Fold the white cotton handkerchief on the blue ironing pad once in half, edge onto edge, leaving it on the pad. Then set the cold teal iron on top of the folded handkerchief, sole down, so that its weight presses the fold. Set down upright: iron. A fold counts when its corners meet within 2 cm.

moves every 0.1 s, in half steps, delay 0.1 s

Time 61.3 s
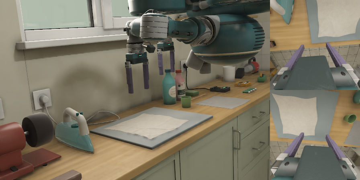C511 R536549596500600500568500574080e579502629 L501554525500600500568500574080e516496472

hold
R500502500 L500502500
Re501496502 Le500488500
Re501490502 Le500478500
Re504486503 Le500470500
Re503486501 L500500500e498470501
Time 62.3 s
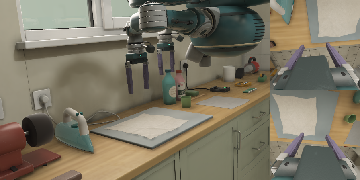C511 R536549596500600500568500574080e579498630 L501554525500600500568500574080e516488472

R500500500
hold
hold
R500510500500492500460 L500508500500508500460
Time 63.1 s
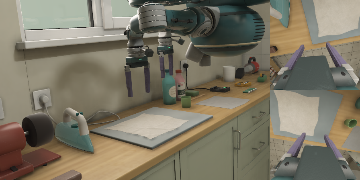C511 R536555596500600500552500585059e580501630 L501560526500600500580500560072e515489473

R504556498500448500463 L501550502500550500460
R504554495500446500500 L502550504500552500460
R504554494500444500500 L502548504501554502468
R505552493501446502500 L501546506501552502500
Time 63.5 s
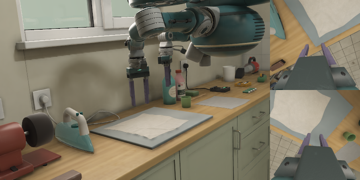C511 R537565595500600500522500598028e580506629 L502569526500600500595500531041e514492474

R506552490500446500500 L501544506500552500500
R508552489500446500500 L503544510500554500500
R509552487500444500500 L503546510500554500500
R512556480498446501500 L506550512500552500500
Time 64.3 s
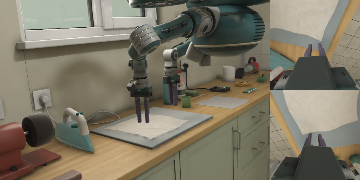C511 R542590587500600500443500582022e581517624 L504591532500600500589500454022e509507482

R519536472500460500500 L511532521500540500500
R515526477500470500500 L508522516500530500500
R511516486500480500500 L504514512501520502500
R507508492498490501500 L501508506
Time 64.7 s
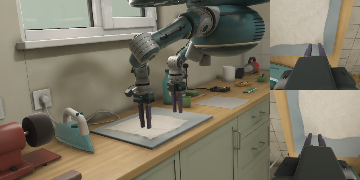C511 R545596582500600501427499568022e580519622 L505596535500600499577499436022e508511485

hold
R500500500
hold
hold
R510506497 L505506493
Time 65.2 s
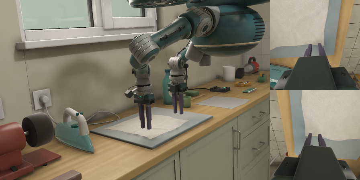C511 R546596582500600500425500566022e580519622 L506596536500600500575500434022e508512486

R524518490 L514516479
R538526483 L523524470499502498500
R540528482 L524528468
R531526486 L517526476
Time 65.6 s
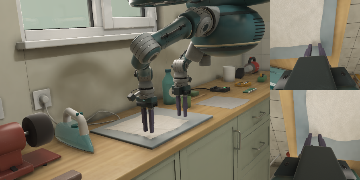C511 R551600579500600500425500566022e582521622 L509600532500600500575500434022e509512484

R519524493 L510522484
R508518498 L504518494
R503514501 L502514499
R500510500 L498510501
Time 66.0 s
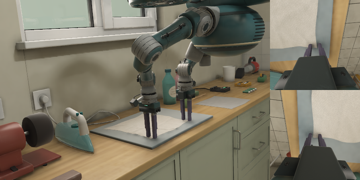C511 R554604578500600500425500566022e584525621 L511604529500600500575499434022e510512483

R499508498 L498506501
L500506500
hold
hold
R500506500499500498497 L500506500500500500497
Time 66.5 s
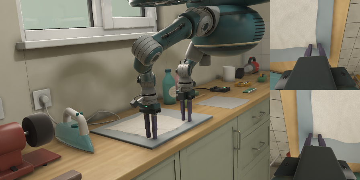C511 R554605578499600500425499566022e584525621 L510605529500600500575500434022e511513483

L500504500
R500504500
R500504500500500500496
L502504499499500498497
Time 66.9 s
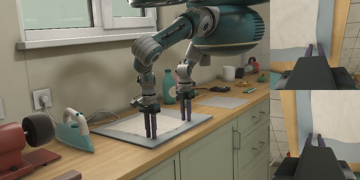C511 R554605578500600501425499566018e584525621 L510605529500600500575500434019e511513483

R503504496500500500497
L504504498500500500497
R504504495497500499497 L504504498500500500500
L503504496499500498497
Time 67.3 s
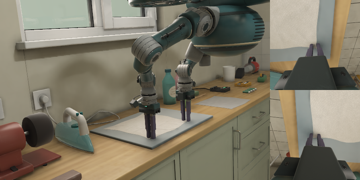C511 R554605578499600501425499566013e583525621 L510605529499600501575501434013e511513483

R505506497497500499497
L504506495499500498497
R505506497499498498497
hold
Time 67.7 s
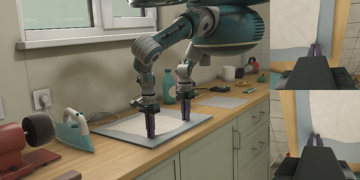C511 R554605578499600500425499566006e584525621 L510605529500600501575501434006e511513483

R505506497499500498497
hold
R507506496
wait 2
R501494502 L498492501
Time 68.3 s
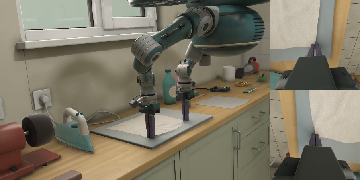C511 R554605579499600500425499566002e584525621 L510605529500600501575501434006e511513483

R493480508 L490478507
R478462518501500502500 L476460519500500500495
R464448527502500504500 L465448529501500502500
R454436537502500508500 L452438538502500504500
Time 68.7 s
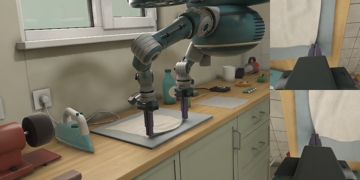C511 R551600581499600500425499566002e583521624 L507599532500600500575500434003e509510484

R442430545504500512500 L442434545503500505500
R432436552505500518500 L432438552504500507500
R426446558506500524500 L429448559505500509500
R422468562507500532500 L423468564506498512500
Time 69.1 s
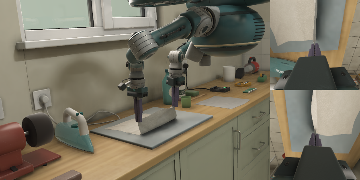C511 R539586590489599503426490566002e583513629 L495586541496600503575505434002e506510488

R420490563509500536500 L420490563507498514500
R428510557510500533500 L427512555507500514500
R439524547507500528500 L440524546506500512500
R455528534504500521500e504514498 L456528533505500511500
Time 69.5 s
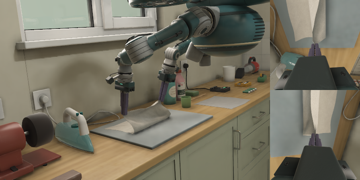C511 R525584601470595508429472565002e585513631 L481584552489599507575513435002e504513496

R470524524503498514500 L469524523
R484514513 L481514512
R496508505502500504500
hold
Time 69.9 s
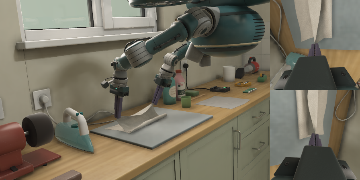C511 R518588607460591509432464564002e585515631 L474589557485598509574517435002e503517502

L500502500501500502500
R500500500
L500500500
R498502501 L498502501
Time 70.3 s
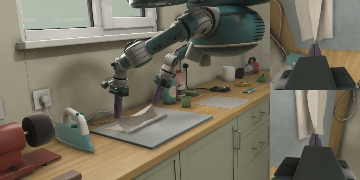C511 R518589607459591510433463564002e585515630 L474589557484598509574518435002e504517501

R492508506501500502500 L492508506501500502500
R484518513500500504500 L483518515
R473528523501502506500 L472528525502502504500
R465534529501502506500 L464534532
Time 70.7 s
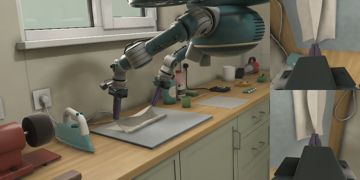C511 R515592609457590510434461564002e585517629 L471592560483598510573519435002e504519505

R463538532501500506500 L462536531502502504500
R463536532501500506500 L462536531
R467532528 L465532529
R472526523 L471526526
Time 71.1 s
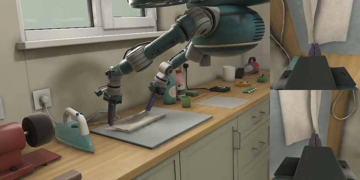C511 R508599616455588511435459564002e582521623 L464599566482598510572520434002e504523517

R478520518500502500500 L476520519
R484514513 L483514515
hold
R496502502500500500500
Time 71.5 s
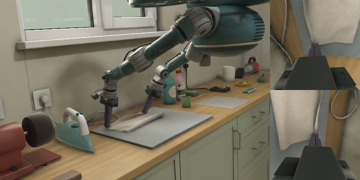C511 R504603618455589511436459565002e580523618 L460602570482598511572521434002e505524524

R500500500
hold
hold
R500498500500500500540 L498500501500502500540
R500498500500500500540 L498496501500502500540
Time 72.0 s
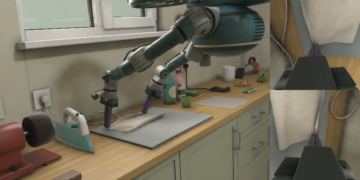C511 R504603618455589511436459565002e580523618 L460602570481598511572521434002e505524524

R500494500500500500540 L498492501501500502540
R500492500500500500540 L500486500501500502540
R500482500500500500540 L499476498500500500540
R501472502500500500540 L497462499500500500540
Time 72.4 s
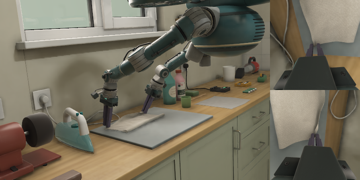C511 R504601618455589511436459565009e580522619 L460601570481598511572522434018e505523523

R504456503500500500540 L493440495500498500535
R508444503500500500533 L489424488502492499500
R513430504e514454545 L482418482511474499500
R520422508 L477424480521456496500
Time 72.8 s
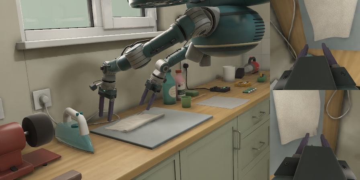C511 R505592619455588511436459565050e582515627 L458588568480597511574522437058e502517516

R529422512 L471424474527448495500
R534426514 L464422469528446497500
R540430518 L461428464526446498500
R547434521 L459442463525444496500e499472458
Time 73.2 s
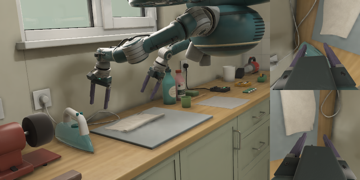C511 R511576621454588511436459565060e589506637 L452572562476595521592529473062e501512505

R553438525 L457456459525444496500
R553438525 L450466456528444497500
R555440524 L449478452526446498500
R552440523e551460526 L449486448526446498500
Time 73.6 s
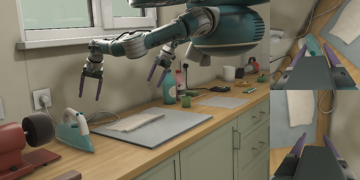C511 R522562626454588511436459565060e600499644 L442563554469591528595528516062e501509498

R548446523e549460522 L453496452523452497500
R541454519 L459502458520458499500
R531468513 L469504471513470500500
R520476508 L477500478509478500500
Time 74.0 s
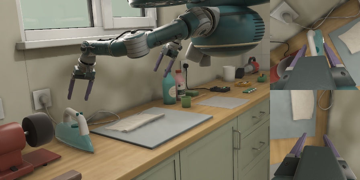C511 R530553630454588511436459565060e607493647 L434562546462587530586522546062e502509495

R509490504 L487502488
hold
R501500502 L500500500501500502500
L500500500
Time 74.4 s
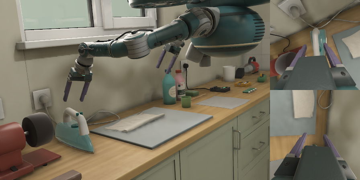C511 R533550631455589511436459565060e610492648 L431562543459586530581520555062e503509495

hold
hold
L504518495500498500500
L506538490499496498500
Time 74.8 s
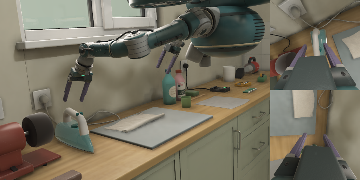C511 R533550631455589511436459565060e610492648 L431563543458586530581520555062e503509494

L502558486
L495568487500498500500
L493564490
L493552495
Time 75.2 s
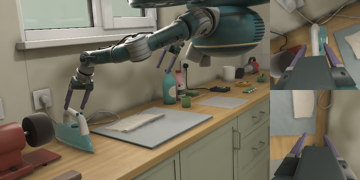C511 R533550631455589511436459565060e610492648 L431575540458586529580519557062e504514496

L494538496
L496528497
L498514496
hold
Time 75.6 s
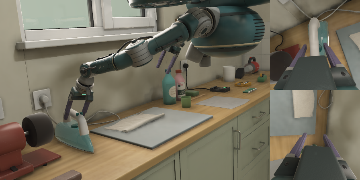C511 R533550631455589511436459565060e610492648 L430582539458586529580519557062e504516499

L499500498
hold
hold
L500500500500500500460
L500500500500500500460
L500500500500500500460
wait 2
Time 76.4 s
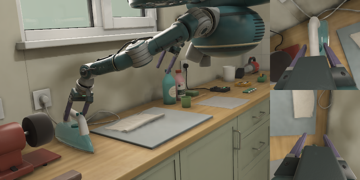C511 R533550631455589511436459565060e610492648 L430582539458586529580520557058e504516499

L500500500500500500460
L500500500500500500460
L500500500500500500464
hold
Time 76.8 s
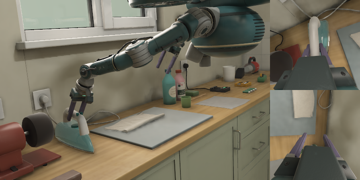C511 R533550631455589511436459565060e610492648 L430582539458586529580520557030e504516499

hold
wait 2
L501490502
L502476504
L499452503
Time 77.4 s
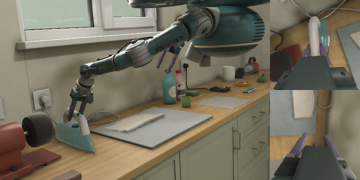C511 R533550631455589511436459565060e610492648 L431582539458586529580520557029e504516498

L496428505
L504420512502498504500
R497500499 L519420520501492502500
L522440520503480501500
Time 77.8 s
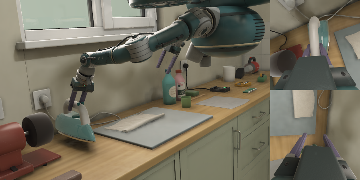C511 R533550631455589511436459565060e610492648 L433569541458587527578520559029e504511494

L517462516503470501500
L518480513503464501500
L522484518503464501500
L528486519501464502500
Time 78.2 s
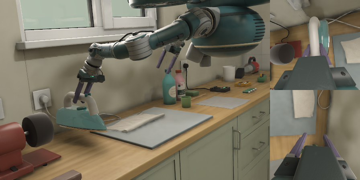C511 R533550631455589511436459565060e610492648 L438565544452587516562520576029e504510493

L530488523501462502500e495506521
L532490524503462501500e494510528
L533490526503464501500e493510530
L537490524502464499500e493512535
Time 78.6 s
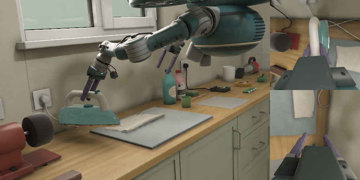C511 R533550631455589511436459565060e610491648 L444564548449586504541520589029e503512497

L534490523502464499500e494514541
L534490523503464501500e496514545
L534490523501464502500e497514547
L534490523500462500500e499512550
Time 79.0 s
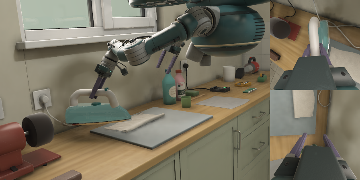C511 R533550631455589511436459565060e610491648 L451563553450586491517520597029e502515506

L535492525500462500500e500512554
L535492525501462502500e502510553
L537492524501464502500
L541492528500464500500
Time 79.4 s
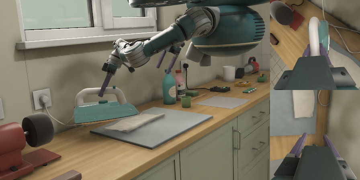C511 R533550631455589511436459565060e610492648 L460563558455586475486520597029e502518520

L549494535502464499500
L558494542502464499500e505484558
L560494543503464501500e497460555
L559492542501464502500e498452557
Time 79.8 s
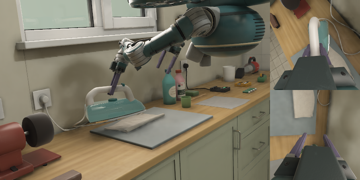C511 R533550631455589511436459565060e610491648 L471563566463586465461520590029e503516532

L557494541500464500500e508462559
L558494540500464500500e515470560
L554496540500464500500e522476561
L543498532500466500500e525486548
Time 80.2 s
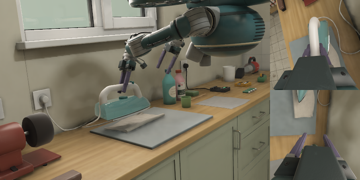C511 R533550631455589511436459565060e610491648 L483564573474586456438520576029e506510545

L532502524500470500500e523490540
L525512519501482502500e517496529
L522524518501494502500e515502521
L516526514e512506514
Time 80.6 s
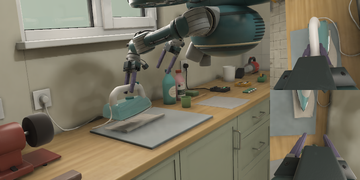C511 R533550631455589511436459565060e610491648 L489566577480586453428520566029e510509550

L506522508e510506511
L500510504e505504506
Le502500504
hold
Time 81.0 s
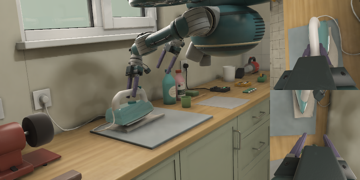C511 R533550631455589511436459565060e610491648 L490572578480586453428520566029e512511552

hold
L496492502500498500500
L496494502
L497504504
L500516504
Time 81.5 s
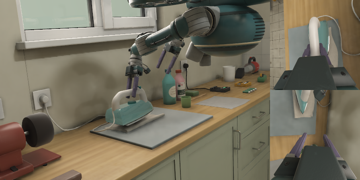C511 R533550631455589511436459565060e610491648 L490572578481586453427520566029e512511553

L501520502
L499518503
L497514504
L499510503
